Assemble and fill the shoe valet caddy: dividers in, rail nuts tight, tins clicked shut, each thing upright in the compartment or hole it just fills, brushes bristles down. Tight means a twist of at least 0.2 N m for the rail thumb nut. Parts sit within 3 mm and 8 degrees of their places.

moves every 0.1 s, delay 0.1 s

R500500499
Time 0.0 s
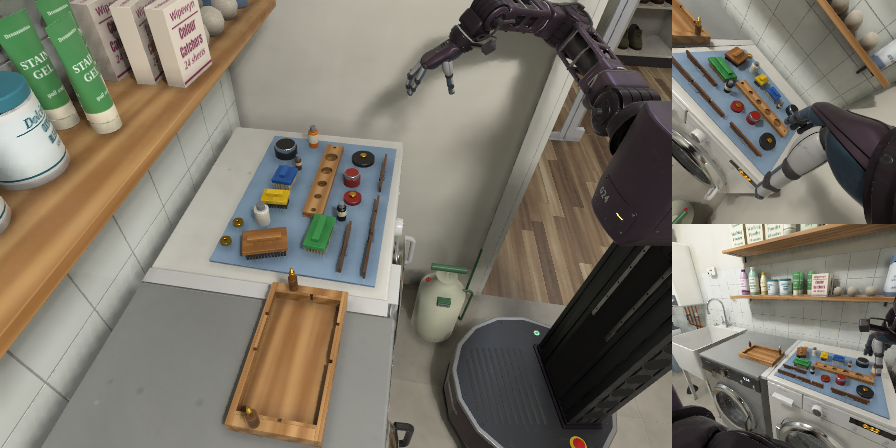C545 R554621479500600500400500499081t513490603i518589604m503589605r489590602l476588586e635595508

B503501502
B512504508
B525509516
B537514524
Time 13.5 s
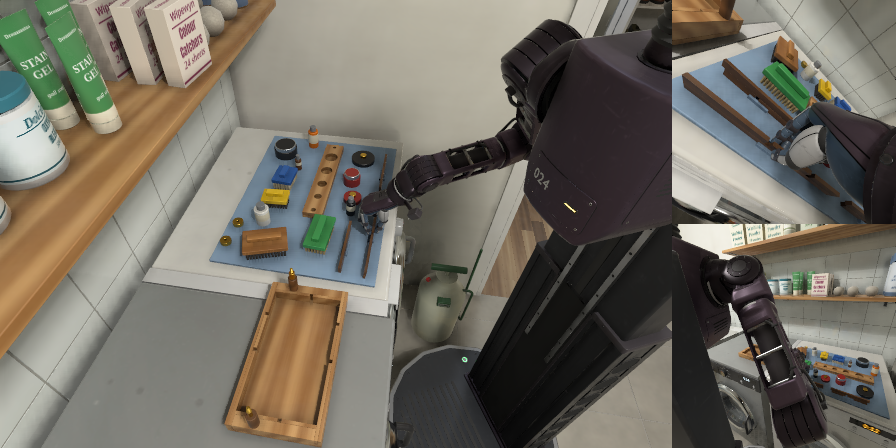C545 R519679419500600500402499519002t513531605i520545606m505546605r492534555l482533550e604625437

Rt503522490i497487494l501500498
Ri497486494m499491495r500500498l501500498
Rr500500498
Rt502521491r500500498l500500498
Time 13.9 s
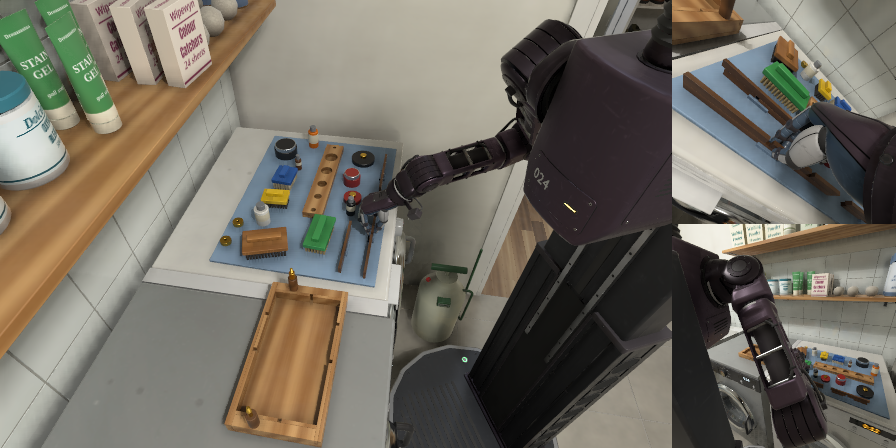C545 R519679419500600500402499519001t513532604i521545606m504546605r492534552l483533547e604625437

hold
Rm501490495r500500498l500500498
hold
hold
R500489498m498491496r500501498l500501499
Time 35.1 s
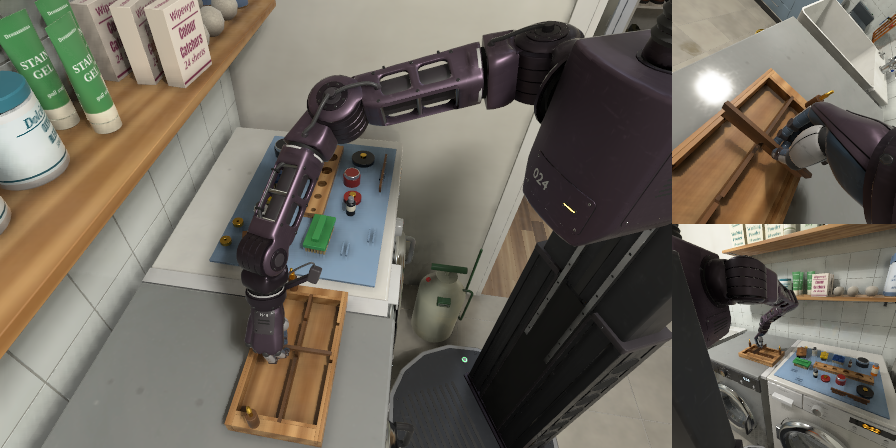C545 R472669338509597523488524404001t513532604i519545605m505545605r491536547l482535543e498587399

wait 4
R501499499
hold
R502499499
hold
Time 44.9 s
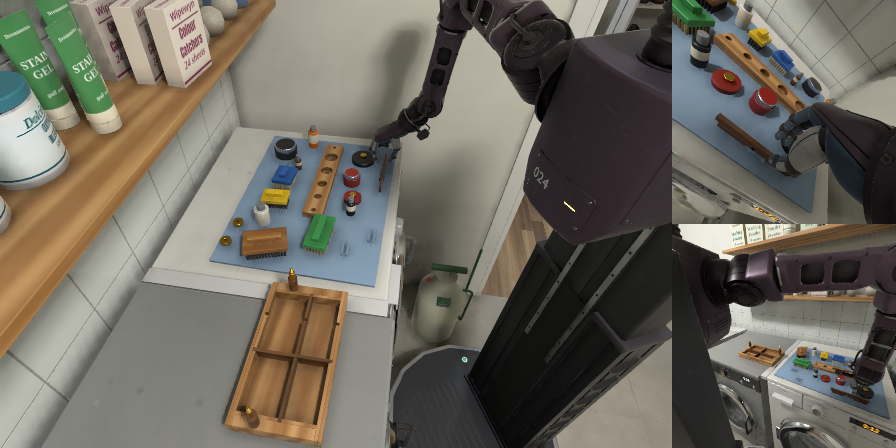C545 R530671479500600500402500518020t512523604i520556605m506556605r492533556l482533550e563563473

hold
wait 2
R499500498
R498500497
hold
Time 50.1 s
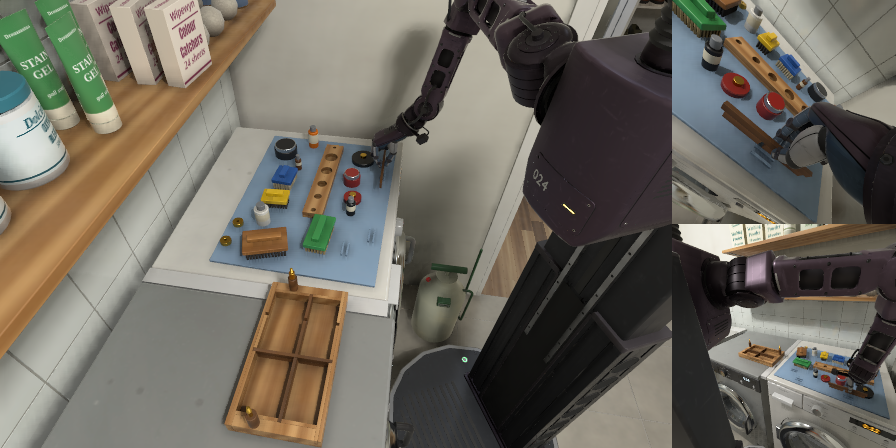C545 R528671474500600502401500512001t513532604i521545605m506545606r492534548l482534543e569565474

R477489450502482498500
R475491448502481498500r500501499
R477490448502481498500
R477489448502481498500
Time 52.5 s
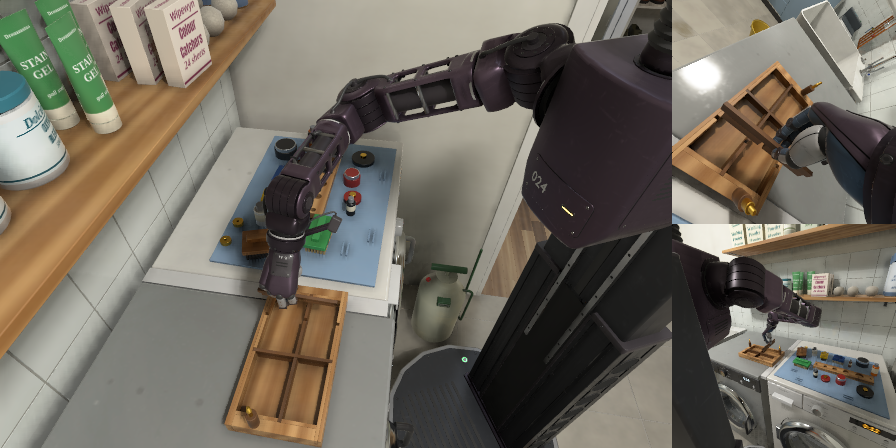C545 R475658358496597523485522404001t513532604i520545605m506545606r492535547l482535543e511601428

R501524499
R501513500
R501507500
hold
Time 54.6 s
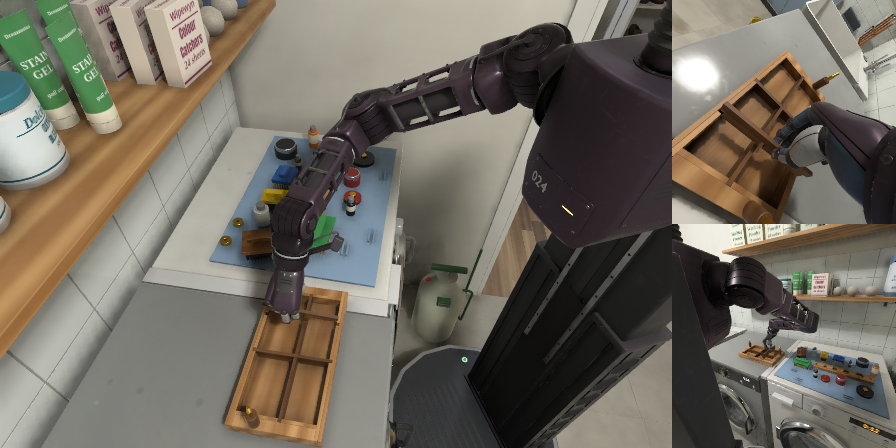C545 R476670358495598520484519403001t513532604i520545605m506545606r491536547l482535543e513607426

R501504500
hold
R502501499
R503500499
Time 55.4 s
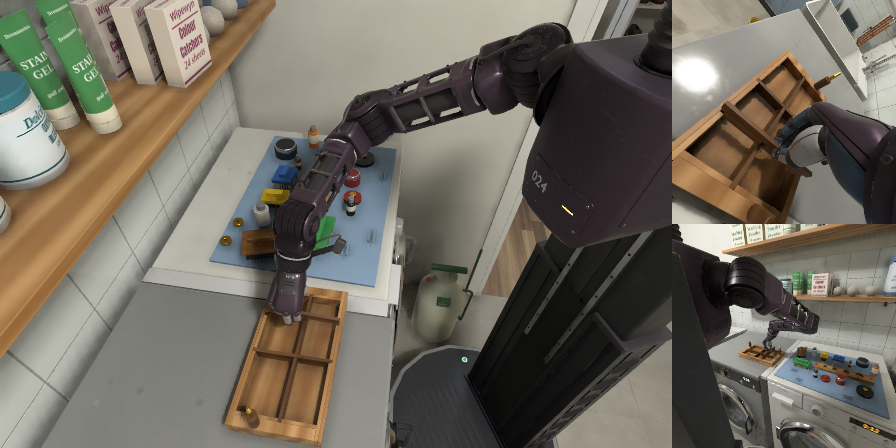C545 R477672357494598519483518403001t512532604i520545605m506545606r491536547l482535543e514608426

R500503500499500496500
R500503500499500495500
R501502500499500496500
R501501500
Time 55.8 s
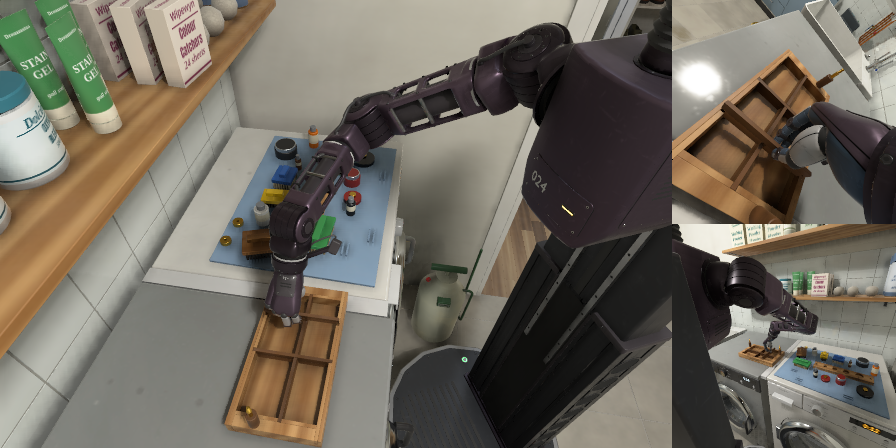C545 R476674358500598518484518403001t512532604i520545605m506545606r491536547l482535543e514609425

hold
hold
hold
R502502499501500502500
R503504499502500503500
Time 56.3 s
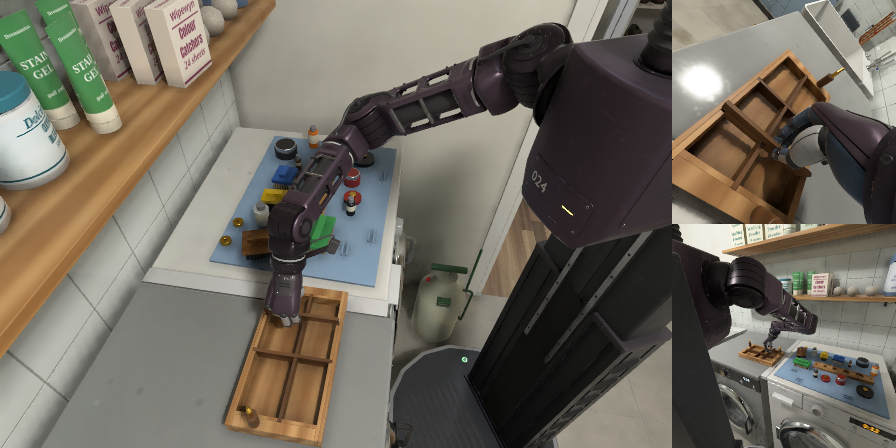C545 R476674358501598518484517403001t512532604i520545605m506545606r491536547l482535543e514609425

R503504500
R503503500501500501500
R502503499
R501502497
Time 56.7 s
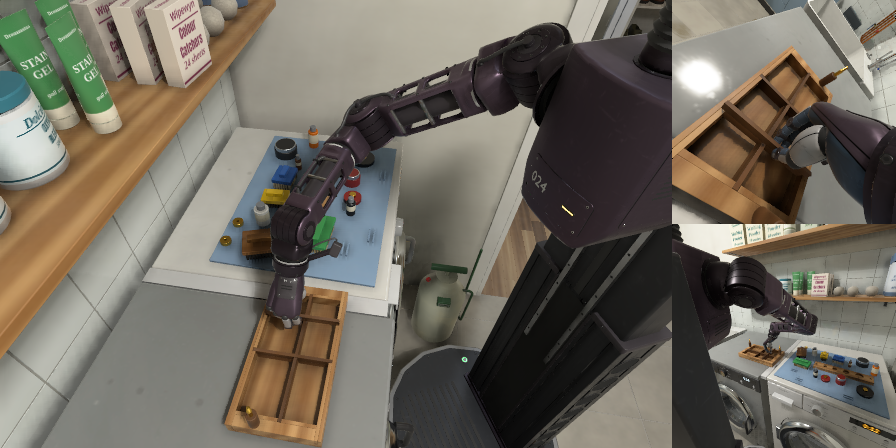C545 R476676358498598519484519403001t512532604i520545605m506545606r491536547l482535543e514609424

R501502496
R501502497499500500500
R502501498495500501500
R502502500492500502500t505522491i498492497m498490495
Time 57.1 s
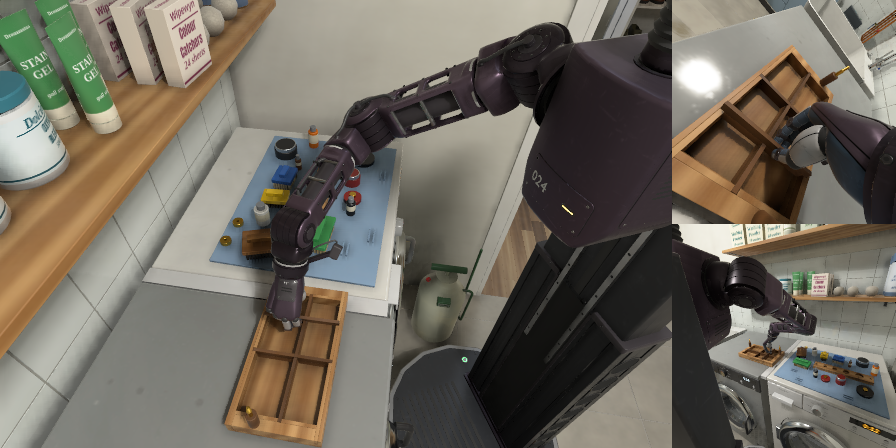C545 R476676357498598519484518403001t512531605i520544604m506544606r491536547l482535543e514610424

R503503501490500502500
R503503502491500501500
R502502501494500501500
Ri498491496m501488493
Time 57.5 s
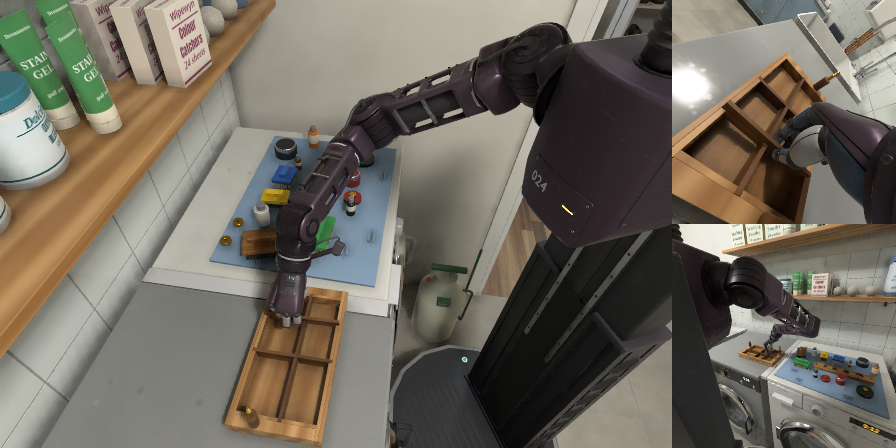C545 R477676358496600507484506402001t511531604i519545605m503545606r491536547l482535543e517611428

hold
hold
R502496500
R502492500
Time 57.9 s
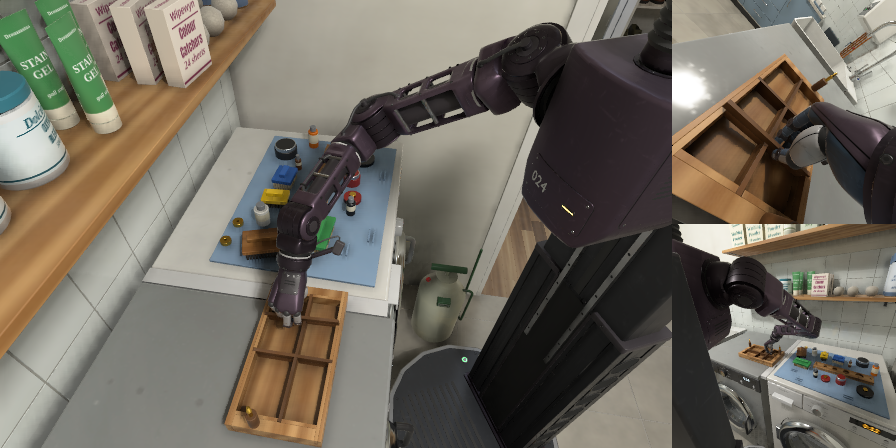C545 R477677358495600505483504401001t512531605i519544605m504545606r491536547l482535543e517611428

R501492499
R501495499500500500500
R500497499
Rt504522490m501490494
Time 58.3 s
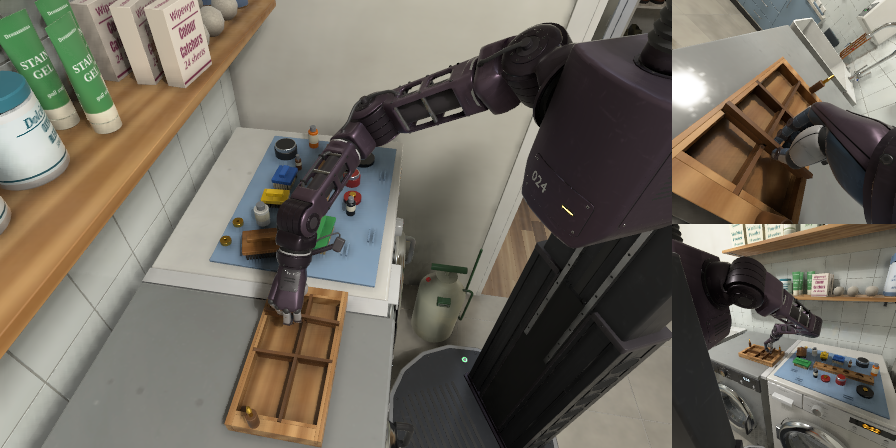C545 R477674358495600505484504401001t512531605i519545605m504544606r491536547l482535543e517610429

hold
hold
Rt502522491m497491496
hold
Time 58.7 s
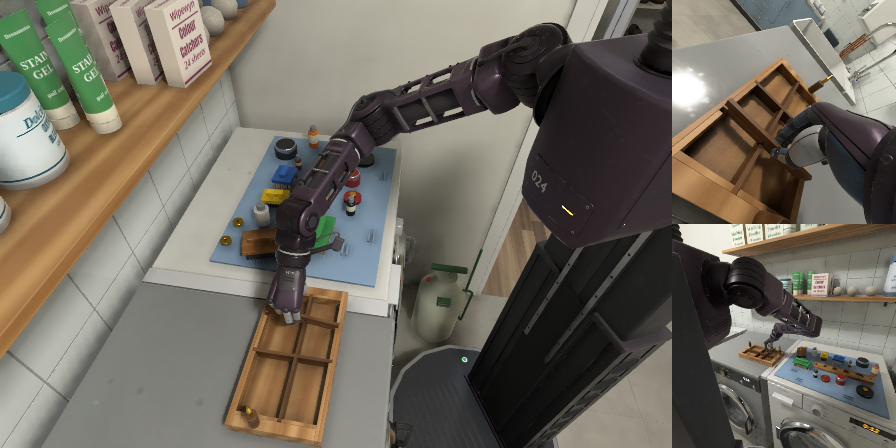C545 R476674358495600505484504401001t514532604i519545605m508544605r491536547l482535543e517610429

hold
hold
hold
R501499499504497498500
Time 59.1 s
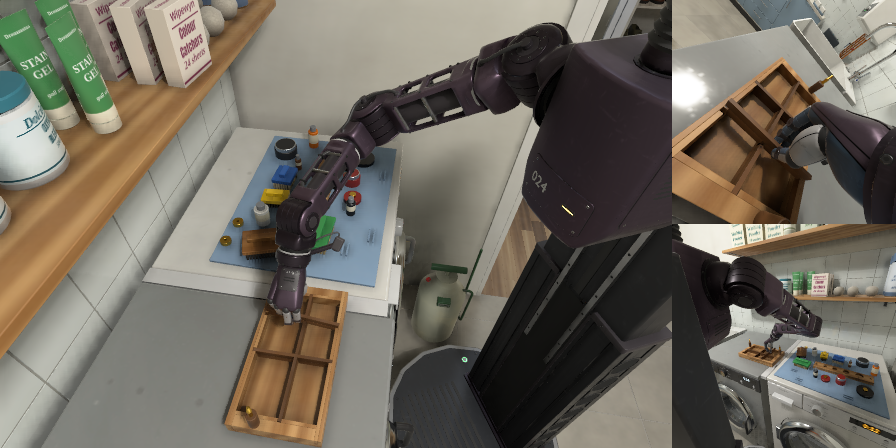C545 R476674358495600505484504401001t513532605i520546605m506545606r491536547l482535543e517610429

R501499499509495496500
R500499498510494496500
R500500498508495497500
R501500499505497498500
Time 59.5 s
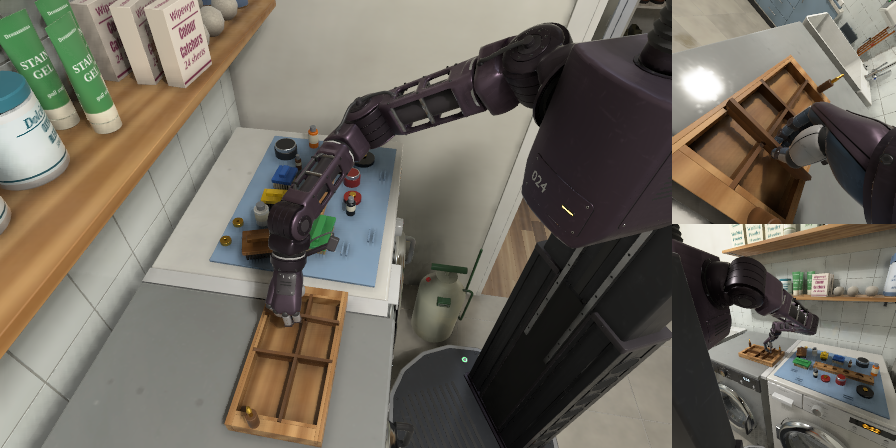C545 R476674358499599515491515402001t513532605i519546605m506545606r491536547l482535543e514609426

R501500499503498498500
R501499499502499499500t501521490m499490494
hold
hold
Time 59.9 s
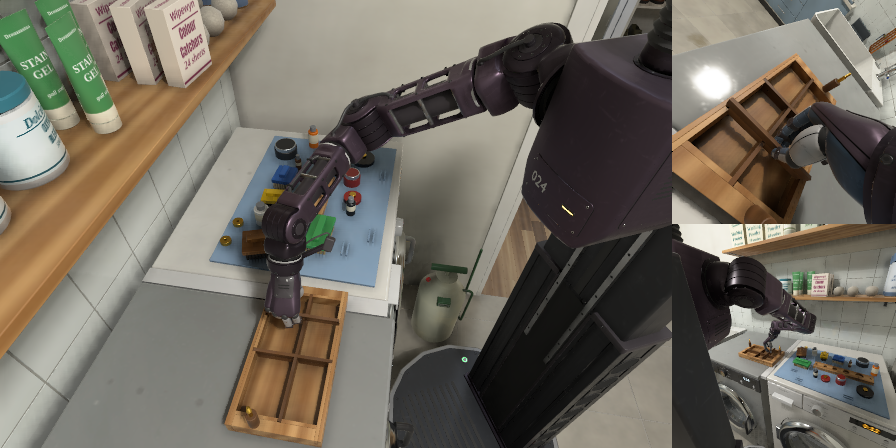C545 R476674358501598519493519402001t513532605i519546605m507545606r491536547l482535543e513608423

hold
hold
R502500500500499501500
R502501500500499502500
R502503500
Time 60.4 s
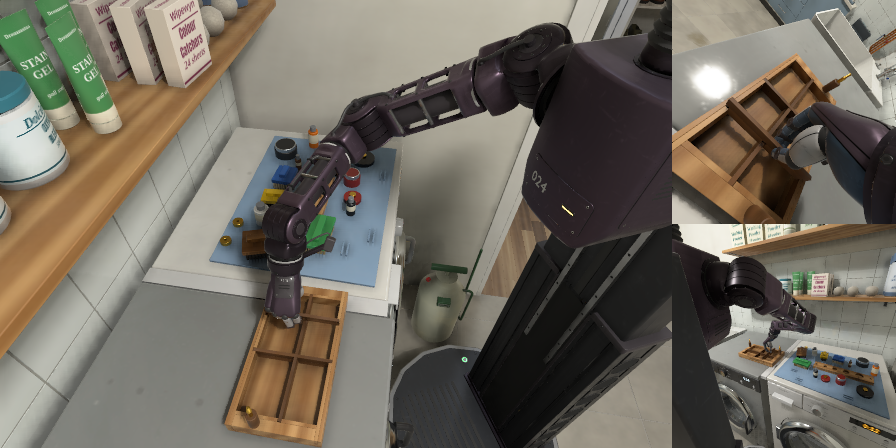C545 R476674358500598519494519402001t513532604i520546605m508544605r491536547l482535543e513608423

R501503499500500501500
R501502498
R501501496
R500500496
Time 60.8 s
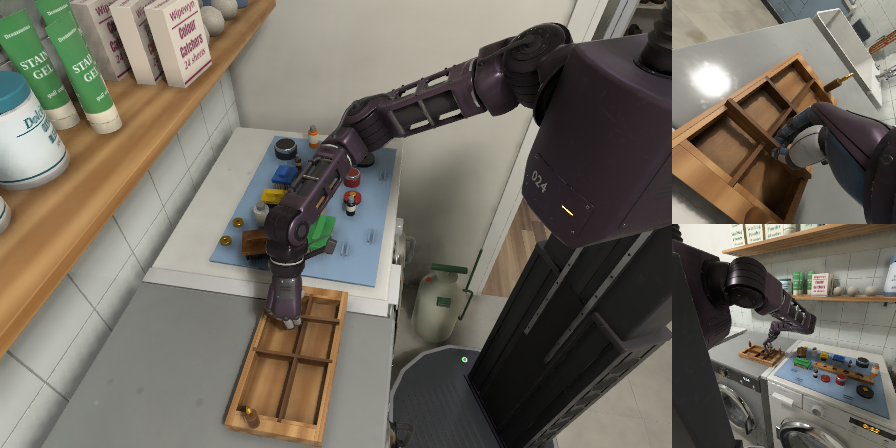C545 R476675357499598519494519402001t513532604i520546605m508545606r491536547l482535543e513609423

R500500496
R500501499496500501500
R501501501491500502500e504500511
R501502502489500502500
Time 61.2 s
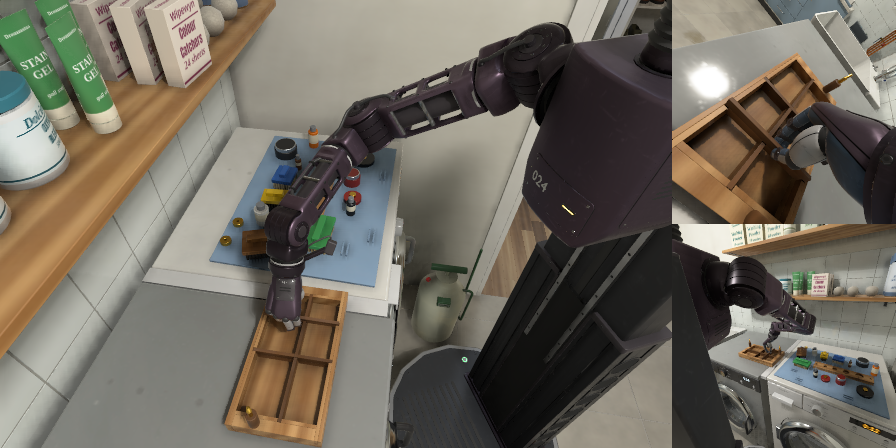C545 R476676357498599516493515401001t513531604i519545605m508544605r491536547l482535543e513609422

R501502502491500502500
R501502501495500501500
hold
R501500500499500500500
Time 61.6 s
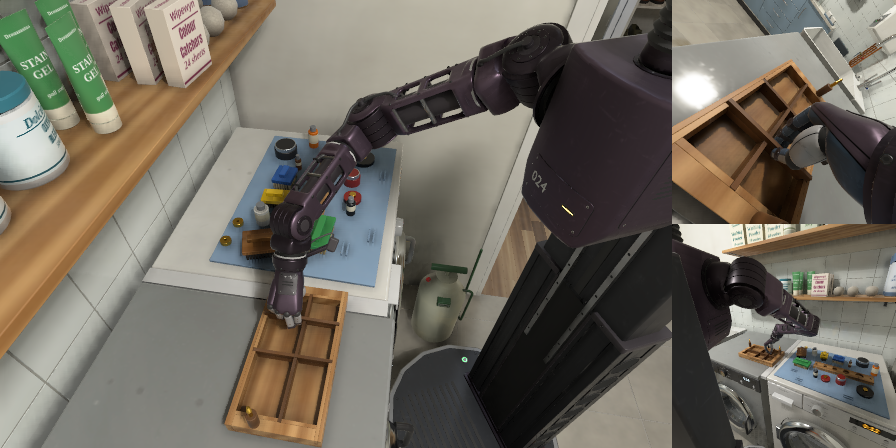C545 R476677357496600505493505400001t513531604i519545605m508544605r491536547l482535543e516610427

hold
hold
R501499499
hold
R501502500497500500500
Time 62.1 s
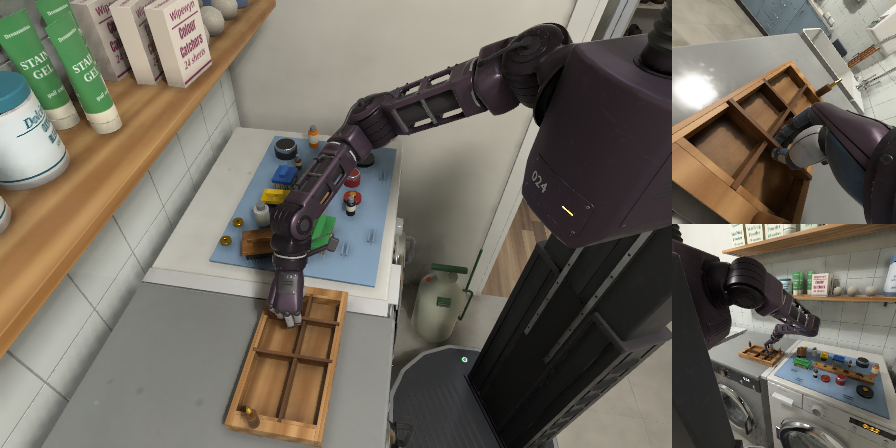C545 R476677357496600504493504400001t513531604i519545605m508544605r491536547l482535543e516610427

R501504501493500499500
R501505502492500499500
R501503501494500499500
R501502500497500500500
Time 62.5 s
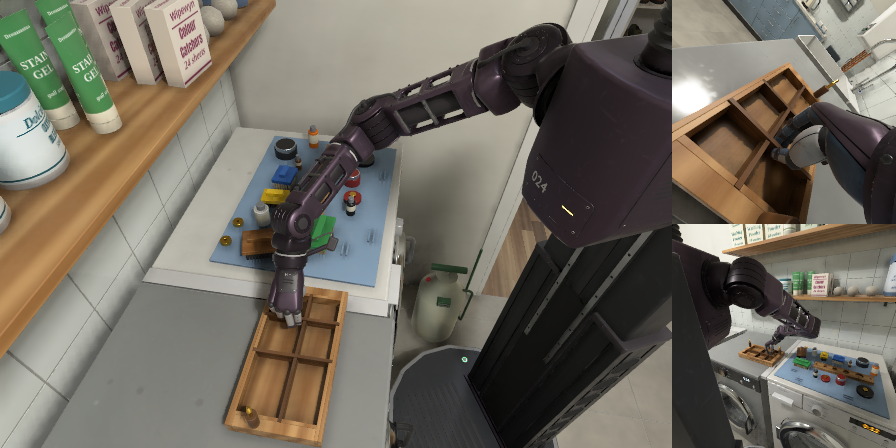C545 R476678358497600497493497400001t513531604i519545605m508544605r491536547l482535543e518612428

hold
hold
R501499499500500500500t501517494i499493498m497492497
Rt500506498i500498499m499497499
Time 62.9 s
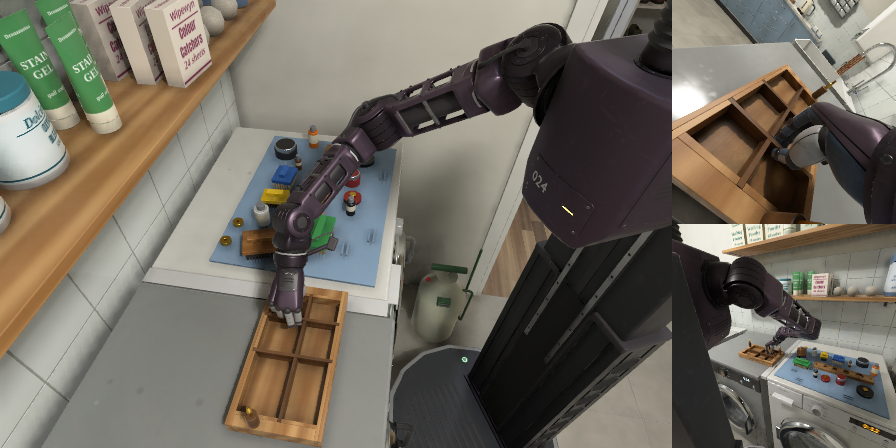C545 R476679358497600494493494400001t513532604i519545605m508544605r491536547l482535543e518612428

R501498500t500499500i500501500m501501500
R502495500t500497500i500503500m501503499
R502482499t500495500i500505500m501505499
R502468501500501500500t500491500i500509500m500512499r500500503l500500502
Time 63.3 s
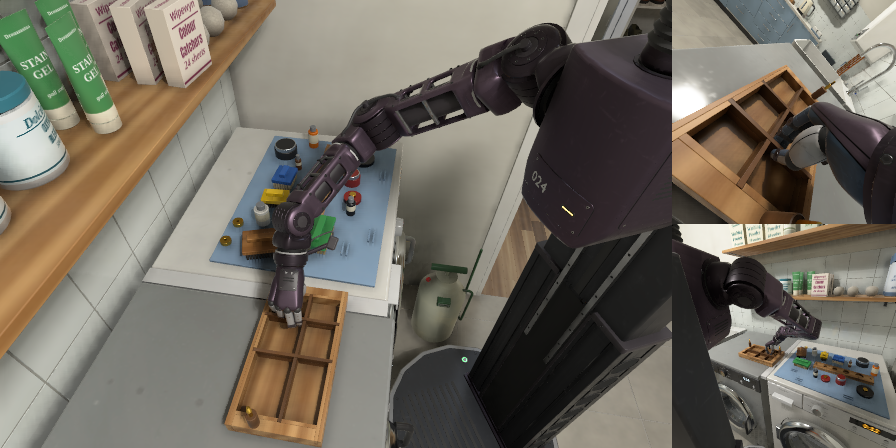C545 R476678358497600494493494400004t513530605i520547605m508546606r491536547l482535543e518612429

R504457511500505500500t500494500i500507500m499509500r500499503l500499502
R508455524500509499500m498505500r500498506l501498505
R513463538500513499500i500501500l500499503
R515476548500516499500r500500503
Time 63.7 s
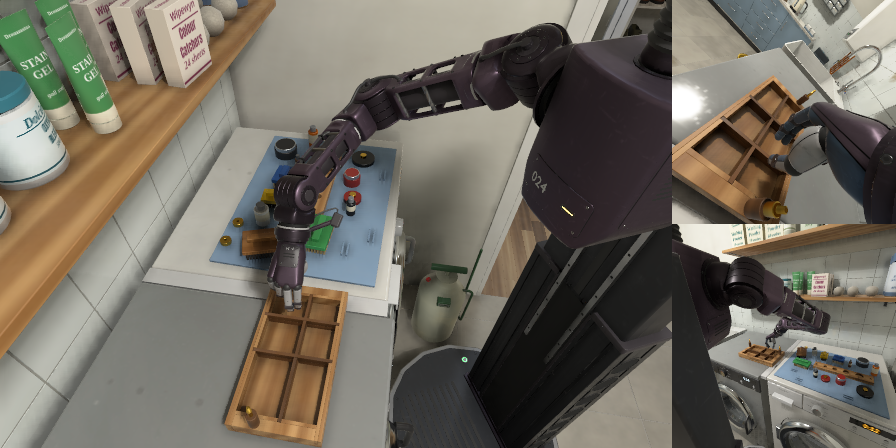C545 R478662363497600494486494401021t513523604i520555605m507556605r491535551l482534545e519604439

R517488553500519499500t500501500m499499500r500500502l500500501
R516495552500519499500
R516499552500519498500l501500501
R516500552500519498500r500500501l500500501
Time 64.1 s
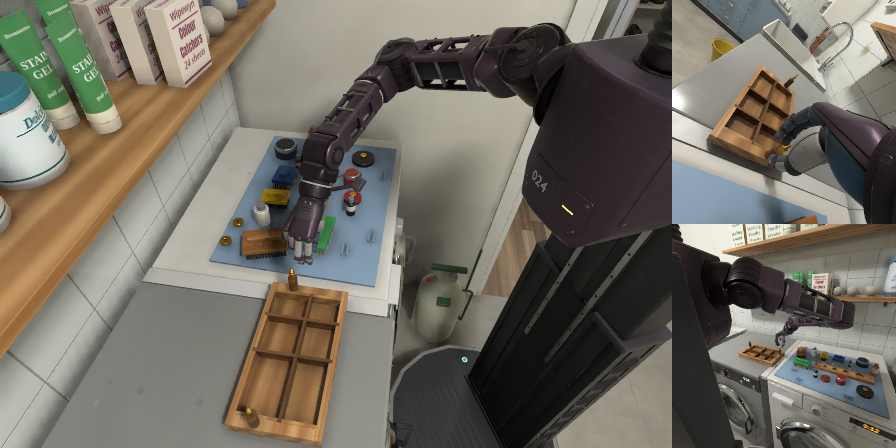C545 R484656384496600495462494408020t513523604i520556605m505556605r491534554l482533548e532593457

R517500554501520499500l500500501
R517500555501520499500l500500501
R515499557500519499500
R513498557500519499500l501500501
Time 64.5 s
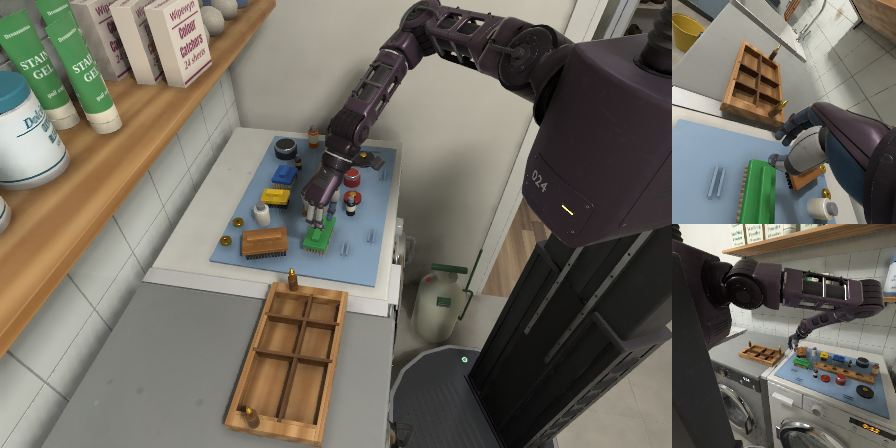C545 R491655407497600497437495422020t513523604i520556605m505555605r491534555l482533549e544578467

R513497556501520499500
R515497555501520499500
R516497553500519499500
R517498553500520499500
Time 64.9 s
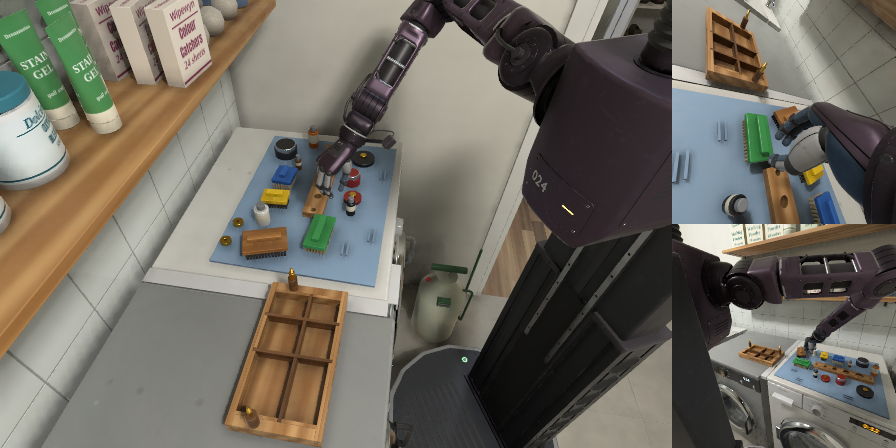C545 R497654430497600498419496442020t513523604i520556605m505555605r491534555l482533550e554563471

R517500554501520499500
R517501557501520499500
R517502556501519499500
R517502554501519499500
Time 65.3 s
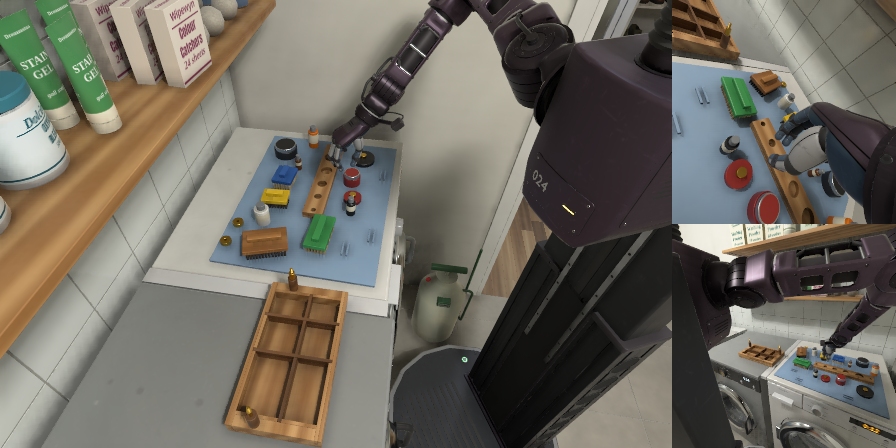C545 R503654450497600499407497464020t513523604i520556605m505555605r491534555l482533550e567560473

R517501553500520499500
R517500554500520499500
R517499554501519499500
R515499551501517499500
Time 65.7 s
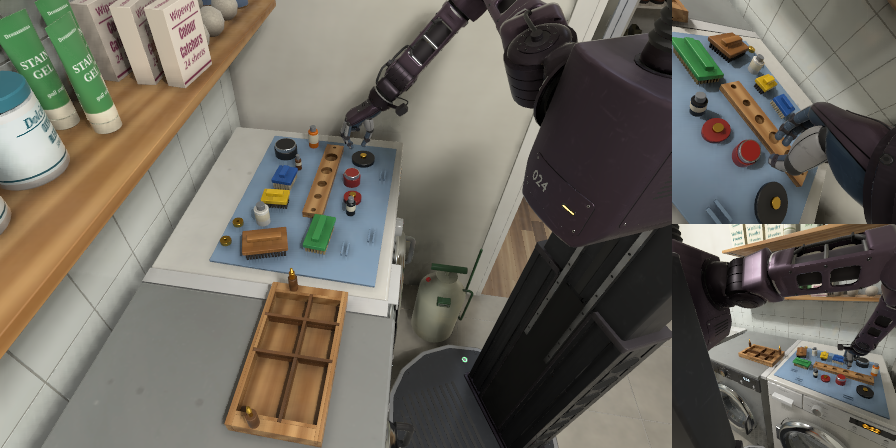C545 R512655476498600499400498495020t513523604i520556605m505555605r491534555l482533550e575559473

R511502539501513499500
R507504525501509499500
R503505511501505499500
R500505503
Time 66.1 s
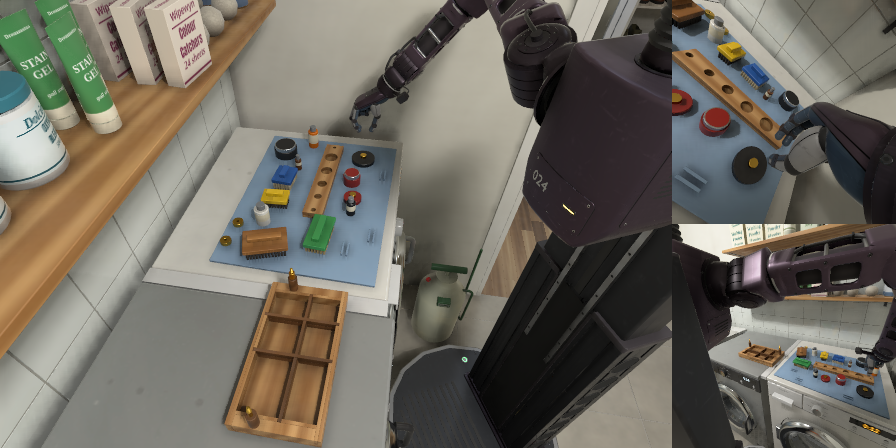C545 R517655493499600500401499514020t513523604i520556605m505555605r491534555l482533550e576559473

hold
hold
hold
hold
hold
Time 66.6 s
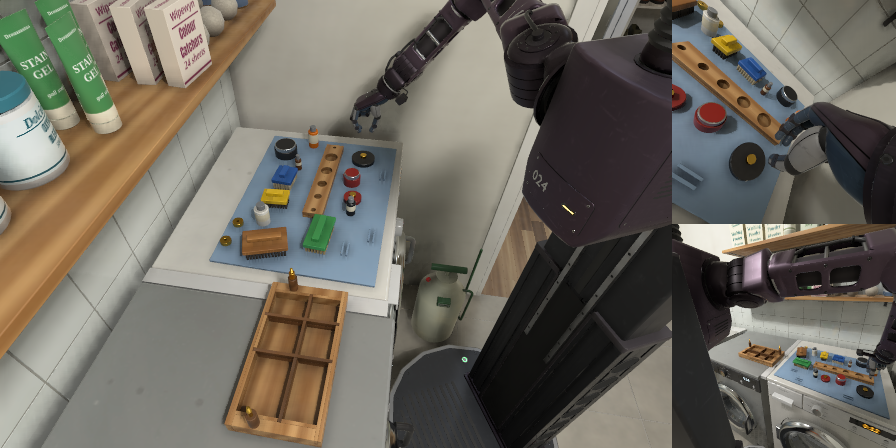C545 R517657494500600500401500516020t513523604i520556605m505555605r491534555l482533550e575560473

R499500498
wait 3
R499502498
R499508498e498509500
R500517499e498518500
R500523499e498524500
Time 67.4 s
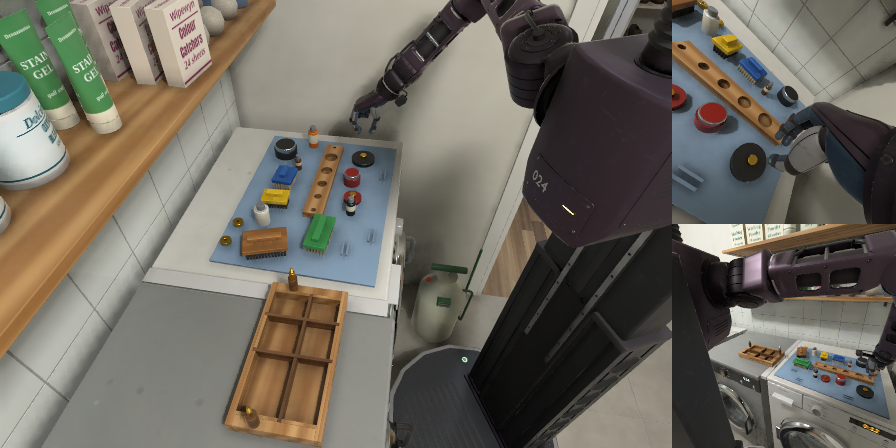C545 R517658494500600500401500516020t513523604i520556605m505555605r491534555l482533550e575562473

R500526499e498527500
R500525499e498526500
R499520499e498521500
R499511499e499513500
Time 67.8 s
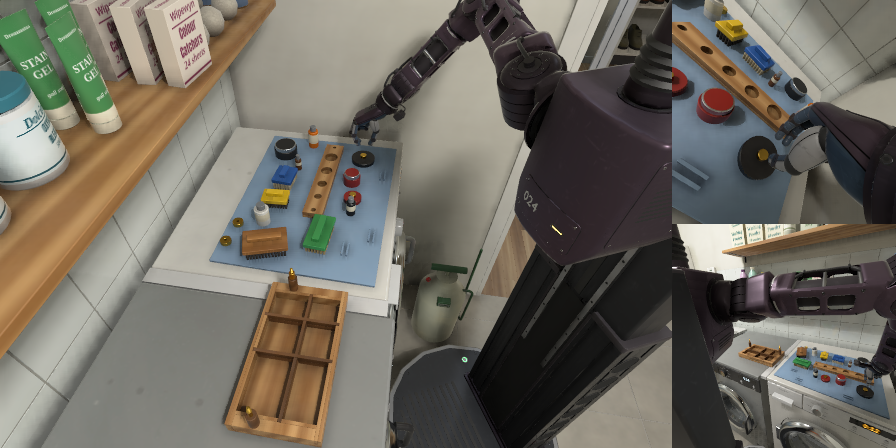C545 R517669494500600500401500516020t513523604i520556605m505555605r491534555l482533550e575572473

Re498506500
R500500498
hold
hold
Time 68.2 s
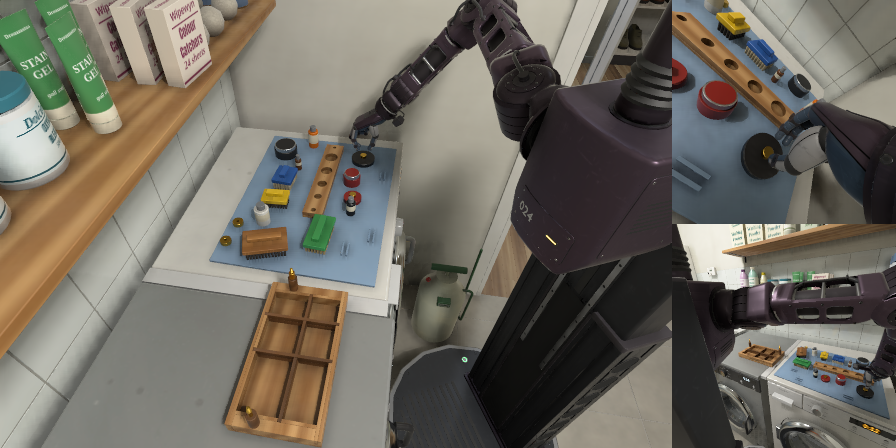C545 R517672494500600500401500516020t513523604i520556605m505555605r491534555l482533550e575575473

hold
R500504499t499488500i500512500m500512500
R500509499t499476500i500524500m500524500
R501512498t500470499i500529499m500528500
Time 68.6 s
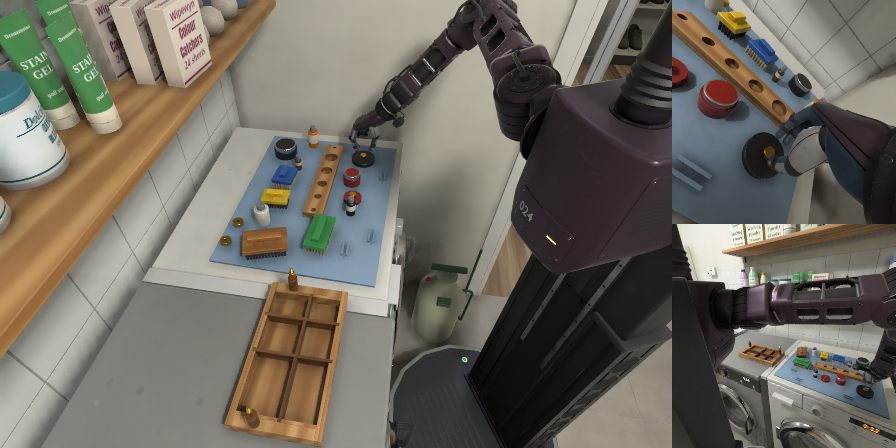C545 R517673494500600500401500516032t513518605i520562606m505562605r491534555l482533550e575576473

R502512498m500521500
R501513498500500501500
R499513498
R498510498500500500500
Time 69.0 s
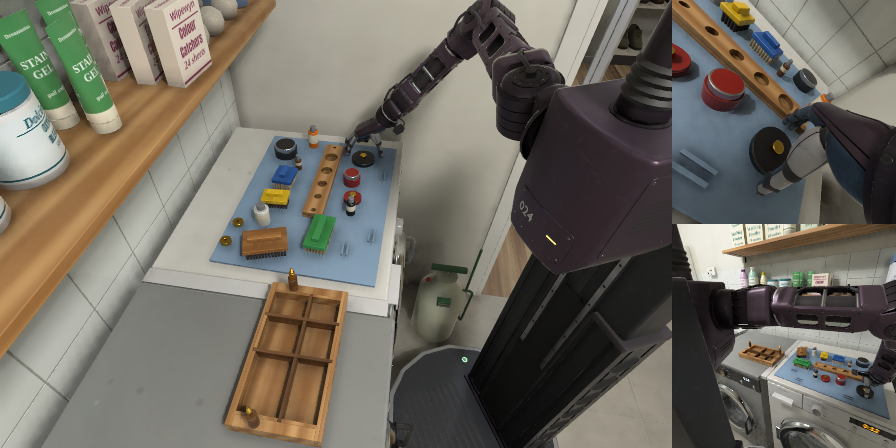C545 R517678494499600500401499516081t513492604i520587605m505587606r491534555l482533550e576581474

R498506498
hold
R500500499
hold
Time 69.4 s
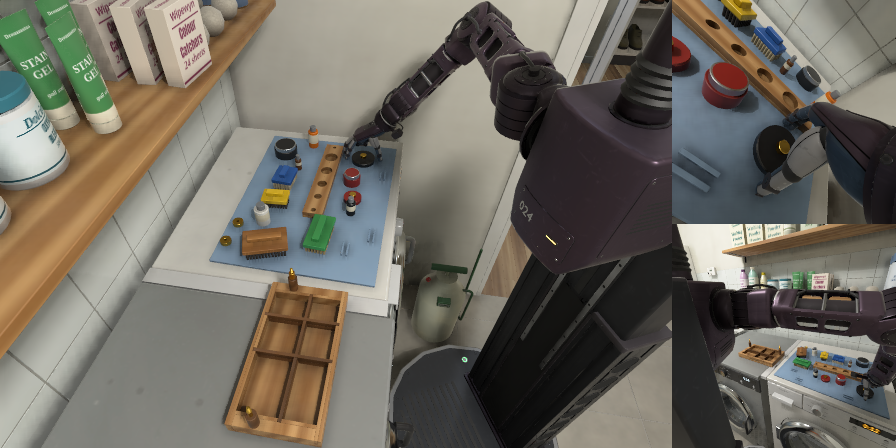C545 R517681494499600500401499516081t513491604i520587605m505587605r491534555l482533550e575584474

hold
hold
Rt500515501i500486501m500489500
hold
Ri500488500m500489499
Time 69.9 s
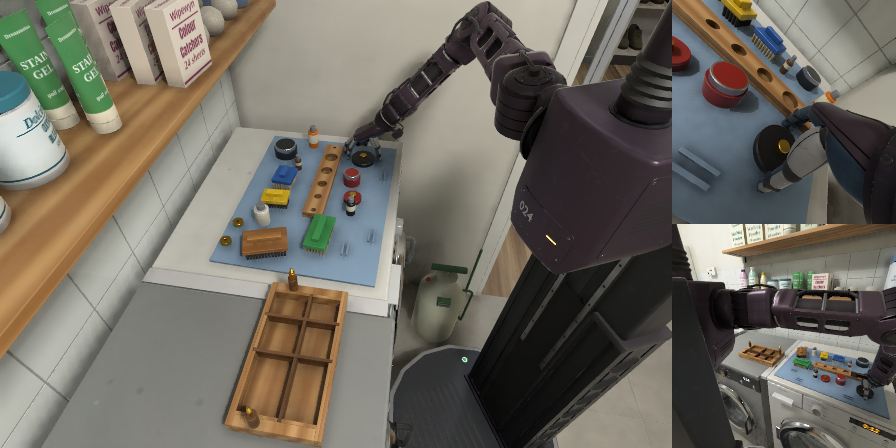C545 R517681494499600500401499516078t513494604i520584605m505585606r491534555l482533550e575584474

Rt500498500i500502500m500495500
Rt500505500i499499500m500499500
Rt500514500i499496500m500497500r500500498l500500499
Rt501522499i499491500m500494499l500500498
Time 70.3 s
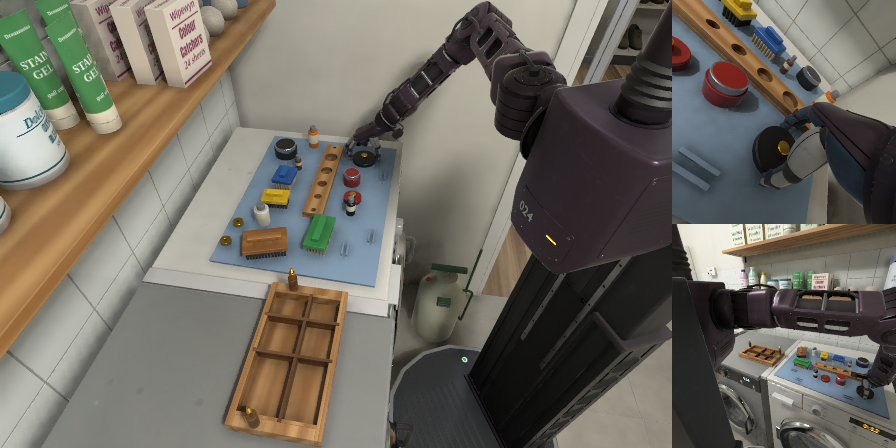C545 R517681494499600500401499516064t513501604i520577605m505577605r491534555l482533550e575584474

Ri500491500m500491499r500500497
Rt501520499i499489500m500489499l501500498
Ri499489500r500500498l501500498
Rr500500498
Rr500500498l500500498
hold
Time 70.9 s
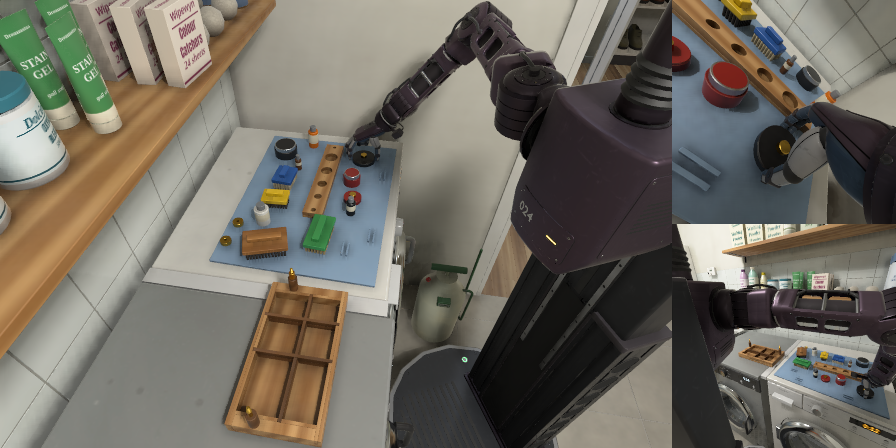C545 R517681494499600500401499516061t513503604i520576605m505577605r492534551l483533546e575584474

R499491499m500490499r500500498l500500498
R498477498500501500500
R489466499500505500500
R472462501500511500500r500501498l500501499
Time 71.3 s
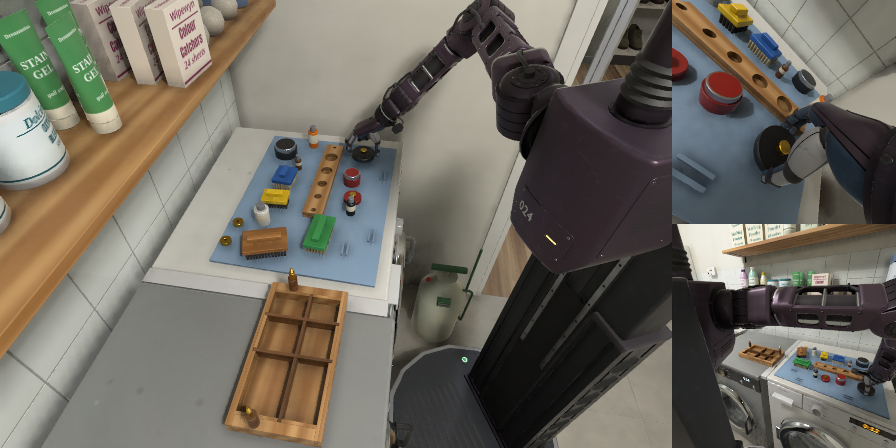C545 R516675494499600500402499517061t513503604i520576605m505577605r492534549l482533544e576580474

R458470503500515500500
R452482504500517499500
R451489506500518500500
R452492505500519500500e469513497
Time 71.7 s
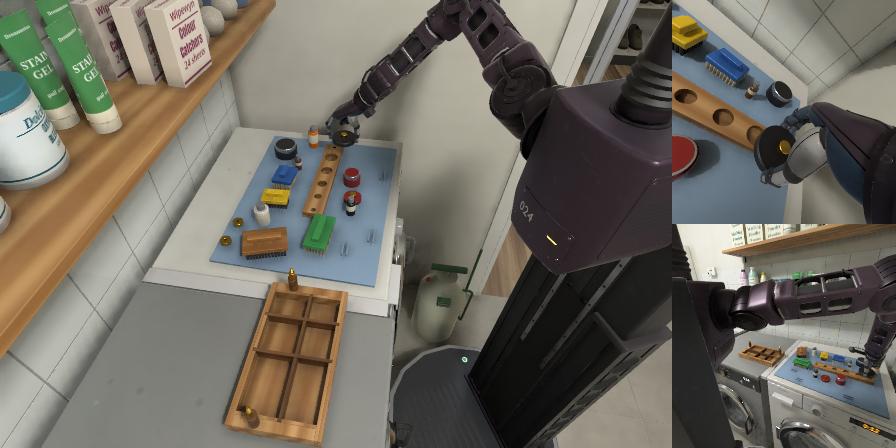C545 R500664496500600500407500538061t513503604i520576605m505577605r492534548l482534543e565571472

R451492505501519500500e476521497
R451492505500519500500
R450494507501519500500
R448494507501519500500
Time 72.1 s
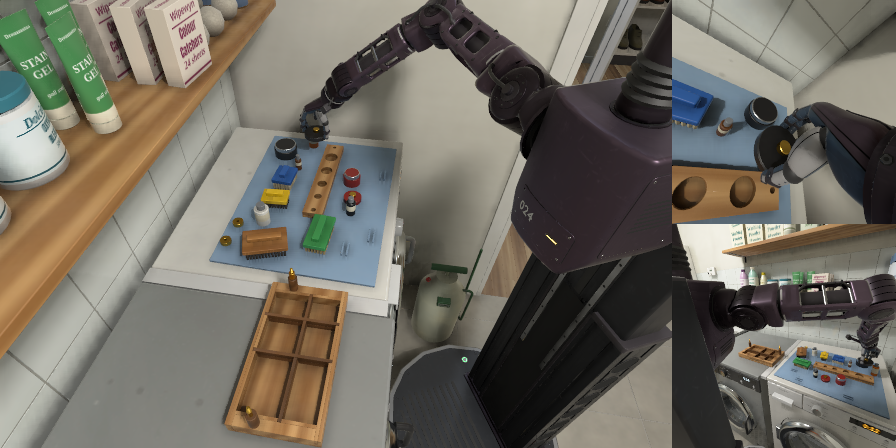C545 R480662498500600499421501562061t513503604i520576605m505577605r492534548l482534543e553578471

R452499507501518500500
R459509506501516501500
R471517504501512501500
R484519501501507500500
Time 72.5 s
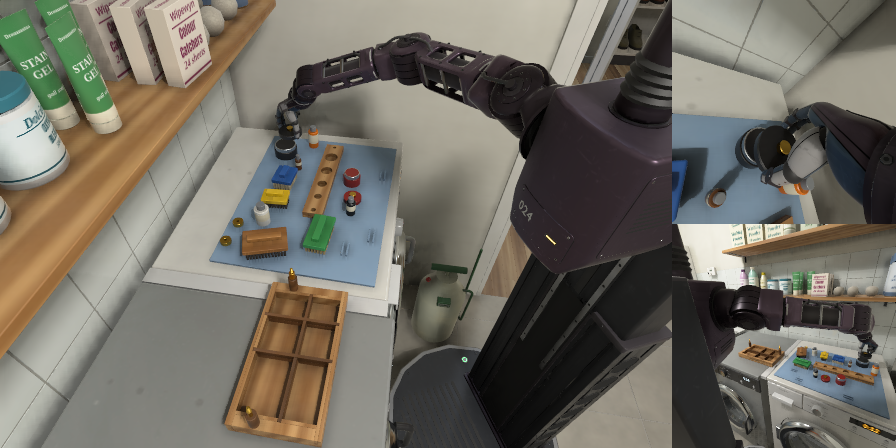C545 R461664501500600498438502579061t513503604i520576605m505577605r492534548l482534543e538595464

R494515500
R498509500
R500504500
R500500499
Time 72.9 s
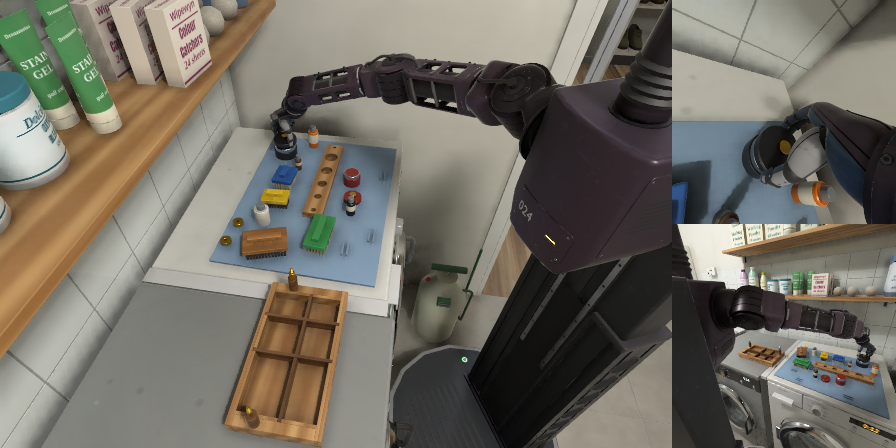C545 R459670502501600498442502581061t513503604i520576605m505577605r492534548l482534543e530603457

hold
hold
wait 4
R502499499
hold
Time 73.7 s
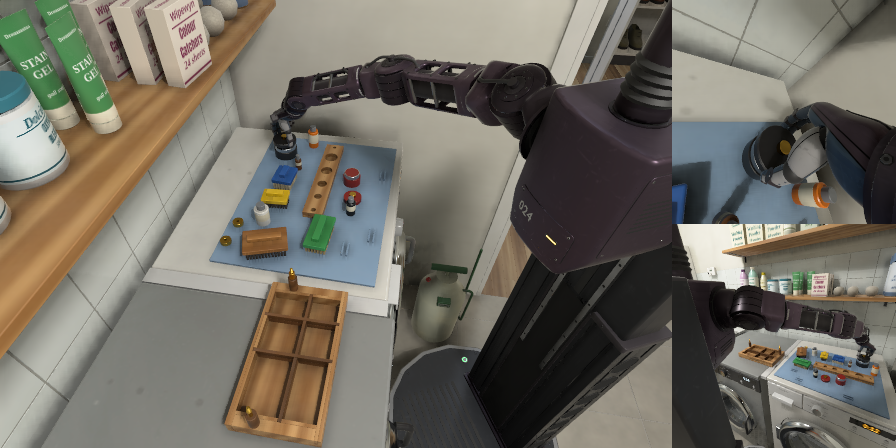C545 R458670502501600499442501581061t513503604i520576605m505577605r492534548l482534543e530603457

hold
hold
R501502499t502531496i499485500m500485498r500501500l500501500
R501505499t503539492i499480499m500481497
R501507499t503540492m500480497
